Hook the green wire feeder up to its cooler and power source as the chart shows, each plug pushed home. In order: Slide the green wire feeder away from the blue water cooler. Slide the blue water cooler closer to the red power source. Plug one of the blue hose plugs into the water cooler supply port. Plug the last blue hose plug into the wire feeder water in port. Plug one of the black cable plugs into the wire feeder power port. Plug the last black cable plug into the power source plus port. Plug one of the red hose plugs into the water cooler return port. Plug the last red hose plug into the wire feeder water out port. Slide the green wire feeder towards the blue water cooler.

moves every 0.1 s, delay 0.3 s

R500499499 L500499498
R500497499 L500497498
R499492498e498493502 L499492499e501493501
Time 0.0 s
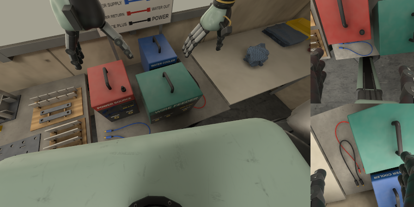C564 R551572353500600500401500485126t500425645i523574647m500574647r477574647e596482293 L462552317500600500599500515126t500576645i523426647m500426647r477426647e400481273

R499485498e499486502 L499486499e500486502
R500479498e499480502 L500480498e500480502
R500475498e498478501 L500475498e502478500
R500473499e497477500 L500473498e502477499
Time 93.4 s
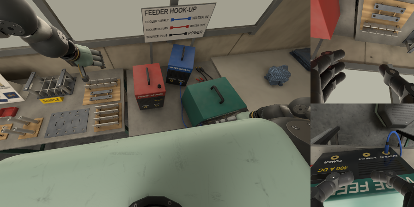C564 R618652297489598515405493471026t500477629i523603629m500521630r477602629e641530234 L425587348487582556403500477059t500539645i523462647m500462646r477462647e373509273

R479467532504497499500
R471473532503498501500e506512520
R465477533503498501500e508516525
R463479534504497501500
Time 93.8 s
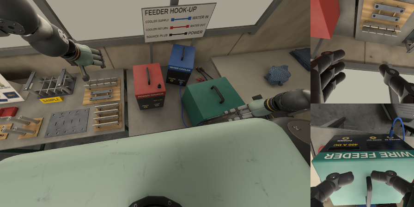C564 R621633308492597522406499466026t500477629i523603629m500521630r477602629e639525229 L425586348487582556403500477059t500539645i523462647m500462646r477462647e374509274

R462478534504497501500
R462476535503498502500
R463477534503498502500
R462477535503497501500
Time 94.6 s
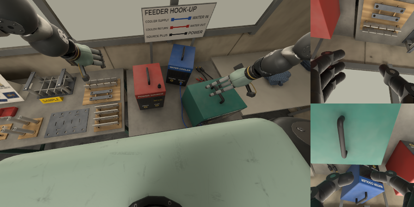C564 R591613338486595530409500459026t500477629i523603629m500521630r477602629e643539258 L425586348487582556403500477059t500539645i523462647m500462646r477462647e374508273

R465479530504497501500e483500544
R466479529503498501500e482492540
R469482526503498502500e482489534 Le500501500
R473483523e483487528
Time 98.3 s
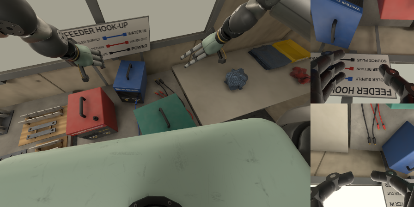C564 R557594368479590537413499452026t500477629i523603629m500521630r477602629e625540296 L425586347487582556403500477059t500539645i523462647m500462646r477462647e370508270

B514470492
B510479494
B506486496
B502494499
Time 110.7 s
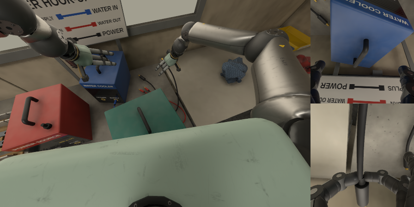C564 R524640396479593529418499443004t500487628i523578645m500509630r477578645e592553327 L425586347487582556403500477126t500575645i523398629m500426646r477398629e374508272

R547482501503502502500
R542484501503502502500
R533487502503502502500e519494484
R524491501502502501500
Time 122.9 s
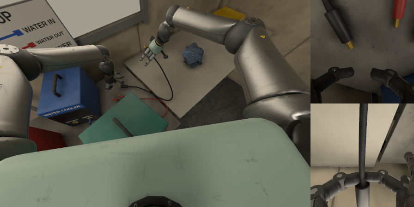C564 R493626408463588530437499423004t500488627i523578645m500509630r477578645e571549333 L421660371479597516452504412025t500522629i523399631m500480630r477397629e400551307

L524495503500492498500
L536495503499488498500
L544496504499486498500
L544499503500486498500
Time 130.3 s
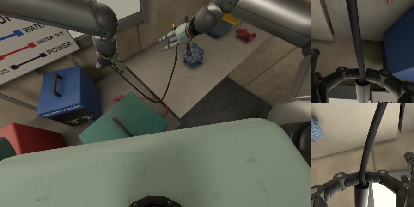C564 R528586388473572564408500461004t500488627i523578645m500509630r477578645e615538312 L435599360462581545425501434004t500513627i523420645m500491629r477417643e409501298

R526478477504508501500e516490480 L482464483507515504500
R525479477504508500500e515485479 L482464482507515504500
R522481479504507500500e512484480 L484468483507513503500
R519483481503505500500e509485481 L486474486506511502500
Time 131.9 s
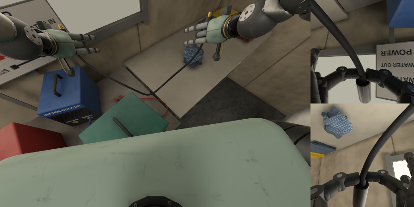C564 R553566367488561578401500485004t500488627i523578645m500509630r477578645e630527291 L419566347481562576403500476004t500513627i523420645m500491629r477417643e372499258

R500475498e499479501 L500475498e499481498
R500478498e499481501 L499478498e499483499
R500480499e500482501 L499480499e498483499
R500482499e500483501 L500482499500501500500e499483500
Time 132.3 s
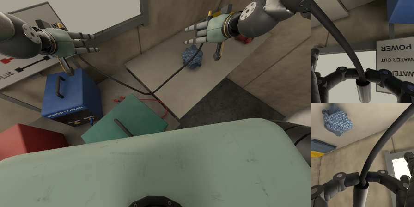C564 R553565367488561578401500485004t500488627i523578645m500509630r477578645e630526291 L419565347481562576403500476004t500513627i523420645m500491629r477417643e372499257

R500480499e500481501 L500481499e499482500
R500479498e500481501 L500480498e499482500
R500479498e500481501 L500480498e499481501
R500479498e500480501 L500478497e499480501
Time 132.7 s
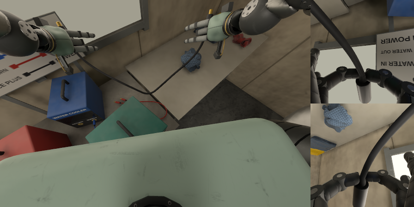C564 R553564367488561578401500485004t500488627i523578645m500509630r477578645e630526291 L419564347481562577403500476004t500513627i523420645m500491629r477417643e372499257

R500477498e500478500 L500477498e500479501
R500478498e500479500 L500478499e500480501
R500478498e499479501 L500479499e500481501
R500480499e499481501 L500480498e499482501
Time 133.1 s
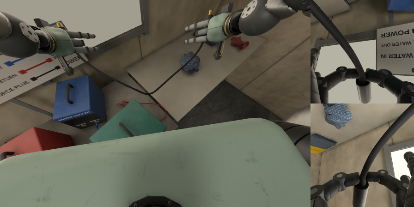C564 R553564367488561578401500485004t500488627i523578645m500509630r477578645e630526291 L419564347481562577403500476004t500513627i523420645m500491629r477417643e372499257

R500481499e500481501 L499481498e499481501
R500485498e500482500 L499485498e499482503
R500491498e500489500 L500492498e500490503
hold
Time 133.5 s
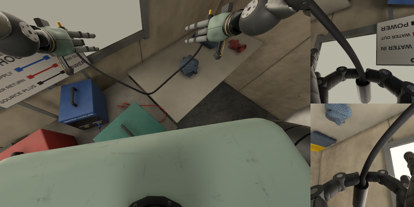C564 R553564367488561578401500485004t500488627i523578645m500509630r477578645e630526291 L419564347481562577403500476004t500513627i523420645m500491629r477417643e372499257

hold
hold
hold
hold
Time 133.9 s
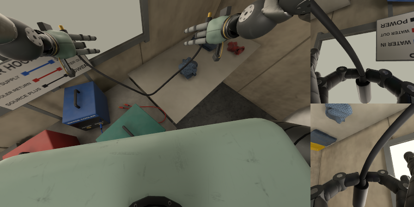C564 R553566367488561578401500485004t500488627i523578645m500509630r477578645e630527291 L419566347481562576403500476004t500513627i523420645m500491629r477417643e372499258

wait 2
B498500500
B493501502
B485502506
B476503509
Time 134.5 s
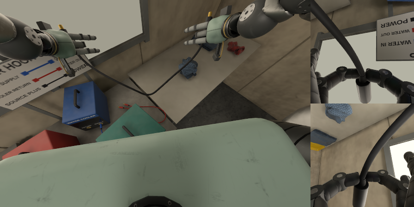C564 R553566367488561578401500485004t500488627i523578645m500509630r477578645e630527291 L419566347481562577403500476004t500513627i523420645m500491629r477417643e372499258

B468504511
B460505514
B454506516
B449506518
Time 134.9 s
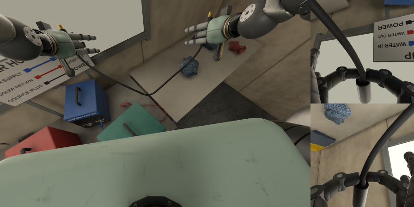C564 R553566366488561578401500485004t500488627i523578645m500509630r477578645e630527288 L419566346481562576403500476004t500513627i523420645m500491629r477417643e372499255

B443507520
B438507522
B435507523
R500498496 B433508524
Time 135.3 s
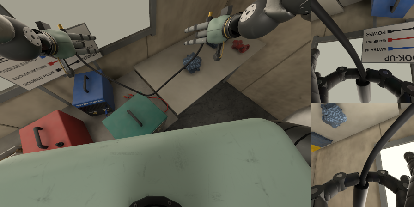C564 R553566366488561578401500485004t500488627i523578645m500509630r477578645e631527290 L419566346481561577403500476004t500513627i523420645m500491629r477417643e372499257

B432508524
B430508525
B430508525
B432508524
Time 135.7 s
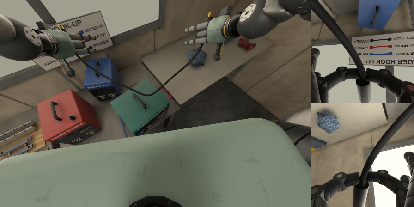C564 R553566366488561578401500485004t500488627i523578645m500509630r477578645e631527290 L419566346481562577403500476004t500513627i523420645m500491629r477417643e372499257

B433507524
B437507522
B442507520
B447506519
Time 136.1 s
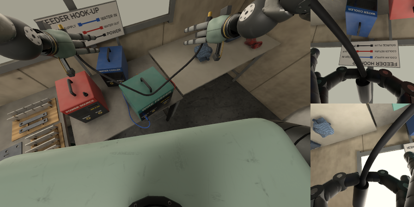C564 R553566367488561578401500485004t500488627i523578645m500509630r477578645e631527291 L419566347481562577403500476004t500513627i523420645m500491629r477417643e372499258

B451506518
B459505515
B466504512
B473503509
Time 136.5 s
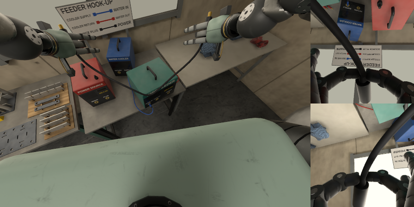C564 R553566367488561578401500485004t500488627i523578645m500509630r477578645e630527292 L419566347481561577403500476004t500513627i523420645m500491629r477417643e372499259

B480503507
B489502504
hold
hold
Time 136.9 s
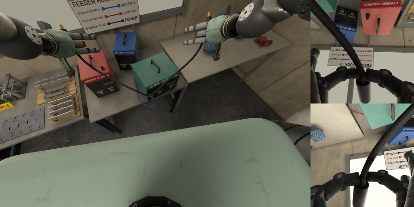C564 R553566367488561578401500485004t500488627i523578645m500509630r477578645e630527292 L419566347481561577403500476004t500513627i523420645m500491629r477417643e372499259

hold
hold
Lt500483489i500501500
hold
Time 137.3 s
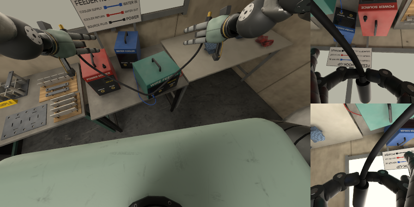C564 R553566367488561578401500485004t500488627i523578645m500509630r477578645e630527292 L419566347481562577403500476004t500513627i523420645m500491629r477417643e372499259

Li500501500
Li500501500
hold
hold
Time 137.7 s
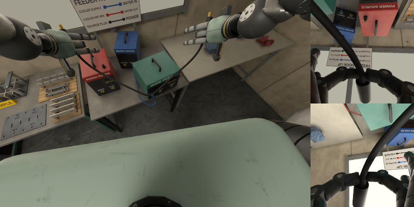C564 R553566366488561578401500485004t500488627i523578645m500509630r477578645e630527291 L419566346481561577403500476004t500513627i523421645m500491629r477417643e372499257

R500499499500500500500 L500499499500500500500
hold
hold
R502509493499498499500 L501510494499500500500
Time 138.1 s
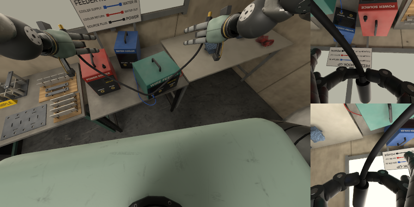C564 R553566367488561578401500485004t500488627i523578645m500509630r477578645e630527291 L419566347481562577403500476004t500513627i523422645m500491629r477417643e372499258

R503521491498496498500 L503524491497499500500
R505534489497495498500 L505537488496498500500
R506539489496495498500 L506542487496497499500e511503526
R506534490496495498500 L505536489496497499500e510503523
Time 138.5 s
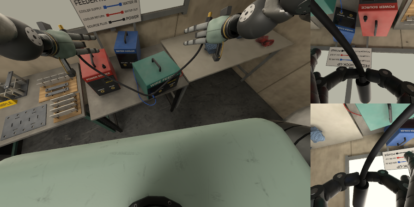C564 R553567366488561578401500485004t500488627i523578645m500509630r477578645e631528290 L419567346481562576403501475004t500513627i523422645m500491629r477417643e372499259

R504525491497496498500 L504526490497499499500e506508518
R503521491498496498500 L503523490497499500500e494528522
R501520491498496498500 L501522491497499500500e489545524
R502527491497496498500 L501530491497498499500
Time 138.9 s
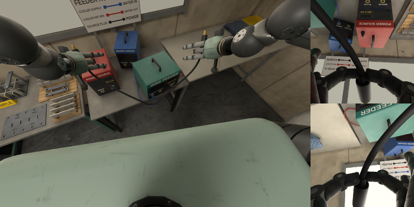C564 R555582362484566574402501478003t500488627i523578645m500509630r477578645e635535285 L421584341478566572404500471004t500513627i523422645m500491629r477417643e376500268

R504538489496495497500t500516490 L504541489496497498500e515512527
R507545487496494497500 L508548487495497499500e528496532
R509548485496493497500 L509549487495497499500e527503532
R509547486496493497500 L507548487495497498500e518519527
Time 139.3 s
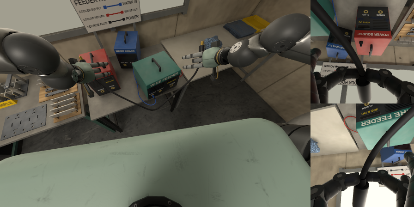C564 R556593359482569570404503473003t500488626i523578645m500509630r477578645e637540281 L423595338477570568405500468004t500513627i523422645m500491629r477417643e375513279

R506546487495494496500 L505548487494498498500e508529521
R502545489495494495500 L502549489493499497500e497538512
R499545490494494495500 L501551491493500496500e487544503
R500546492494494495500 L500551495493501496500e477551491
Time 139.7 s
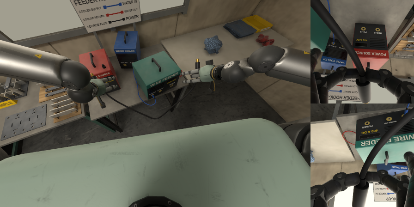C564 R558614353480574564407505465003t500488626i523578645m500509630r477578645e639546274 L425617333476575561407500463004t500513627i523422645m500491629r477417643e386516292

R501546495494494494500 L500550498492503496500e469557479
R501547497493495493500m500471477 L499550499491504495500e468553471
R500546499493496493500 L497549501491504495500
R498546501492496492500e477510540 L495548506492505495500
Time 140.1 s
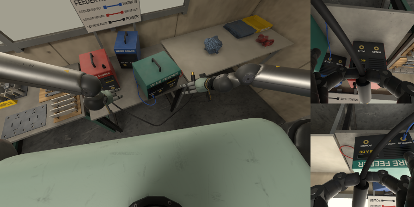C564 R560637349481582554411508456003t500488626i523578645m500509630r477578645e638549280 L427642330479583552408501462004t500513627i523422645m500491629r477417643e380541293

R497548504491495491500e471511545 L493547513491506495500e491526487
R495545509491495491500e466513545 L489543521491506495500e497526491
R494544511491496490500e462516543 L485541528492506495500e505520501
R493542515491496489500e455517544 L484536534493506495500e512513510
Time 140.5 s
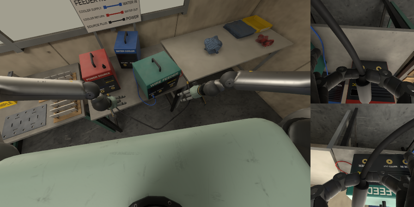C564 R560656349486588545414512450003t500488626i523578645m500509630r477578645e632553292 L427662331486590542406501466004t500513627i523422645m500491629r477417643e375553288

R491539521490496489500 L483530538493505496500
R490536526490496489500 L483526540493505497500
R489533528491497490500 L483524540494504497500
R491529523493497492500 L486523533496503497500
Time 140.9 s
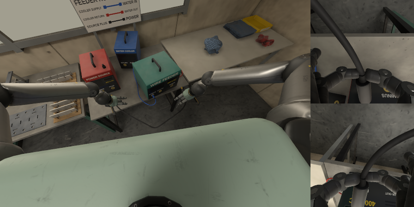C564 R558676354497595532419517444003t500488626i523578645m500509630r477578645e616559310 L422681342494595530404503472004t500513627i523422645m500491629r477417643e378562288

R492525517496498494500 L489520525498503498500
R495520510498499497500 L493516515499502499500
R498513505 L497511506500501500500
R500507503 L499506502
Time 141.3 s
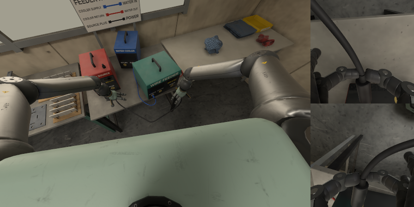C564 R554692365510598519424519438003t500488626i523578645m500509630r477578645e593568323 L416693357500598521403505477004t500513627i523422645m500491629r477417643e389570295

R501502500
hold
hold
hold
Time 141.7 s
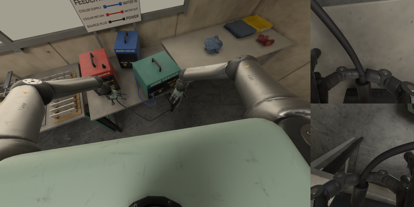C564 R552699369512598517425520437003t500488626i523578645m500509630r477578645e585574325 L414700362501598520403505478004t500513627i523422645m500491629r477417643e395575297

hold
R499498502500498500500 L499498501499501500500
R497498505500497500500 L498497504498501499500
R496498509500496500500 L497497508497502499500
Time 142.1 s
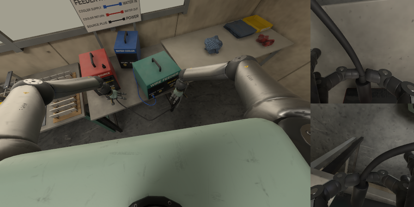C564 R552699369512598517425520437003t500488626i523578645m500509630r477578645e585574325 L414700363501598520403505478004t500513627i523422645m500491629r477417643e395575297

R496498511500496500500 L496497510496502499500
R496498510500496500500 L496498510496502499500
R497498508500496500500 L497498508496501500500
R498498506 L499497504497501500500
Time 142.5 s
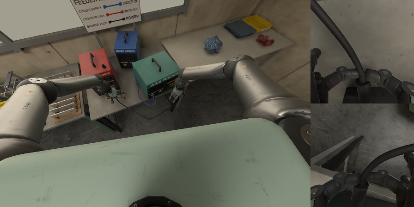C564 R551699372512598517427520435003t500488626i523578645m500509630r477578645e583574325 L413699365502599516402505479004t500513627i523422645m500491629r477417643e397575299

R499498504500497500500 L500496503
Lm500528479
L499498498500501500500
hold
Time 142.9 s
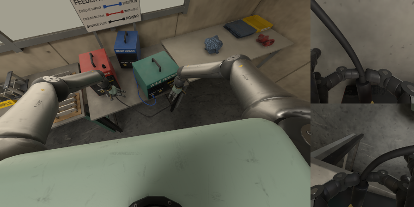C564 R549699376511598518429520432003t500488626i523578645m500509630r477578645e580574326 L412699369503599511402505479004t500513627i523422645m500491629r477417643e405577302

R500499499
hold
R500498499 L499499499
R500496499e496497502 L498499499
R499496501 L498499499
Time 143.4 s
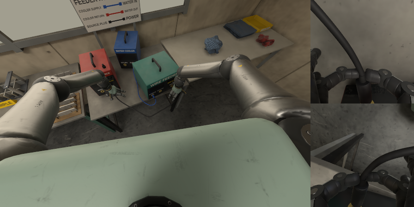C564 R549698377511598518430520431003t500488626i523578645m500509630r477578645e579575326 L411699369503599511402505480004t500513627i523422645m500491629r477417643e406577303

R498498503 L499498501500502499500
R498499504 L499498503
R498499504 L498498504500501500500
R498499503 L498498502
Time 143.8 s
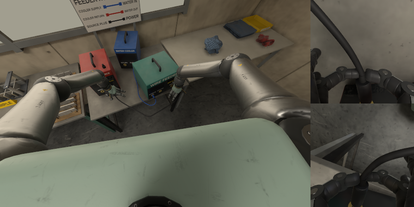C564 R549698377511598518430520431003t500488626i523578645m500509630r477578645e578574327 L411699369502599511402505480004t500513627i523422645m500491629r477417643e406578303

R498499503 L498498502
R498499504 L497498503
R497500505 L497498504
R495499507 L496498506
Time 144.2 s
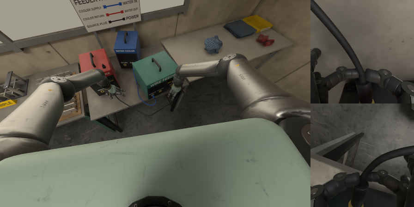C564 R548698379511598517430520431003t500488626i523578645m500509630r477578645e576574327 L410699371503599511402505481004t500513627i523422645m500491629r477417643e409579304

R494498509 L495499507
R493498510 L493500508500500500500e530516501
R490497514 L493495513e536520499
R489496515 L494492516t500484490
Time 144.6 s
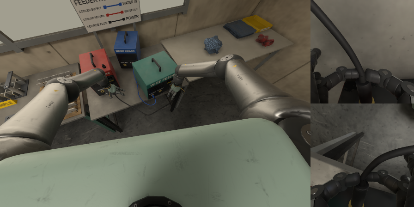C564 R547698381511598518430520431003t500489626i523578645m500509630r477578645e574575328 L409699374503599511402505481004t500512627i523422645m500491629r477417643e413581305

R489496514 L493491517
R490496513 L493494513
R490495512 L493493513e496494503
hold
